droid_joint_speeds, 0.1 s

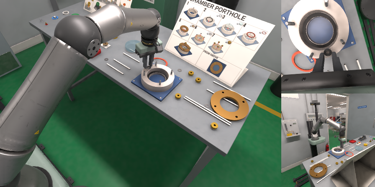R joints 0 50 11 63 -9 68 -59, 698 66 69, 0 0 -100, -94 35 0, 20. Torso joints 505. Base. Camera 174 -328 621, 50 41 -76, 66 -75 2

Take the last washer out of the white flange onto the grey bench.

[-0.37, 0.18, 0.00, -0.34, -0.02, 0.16, 0.33, 0.84, 0.000, 0.000, 0.000, 0.00]
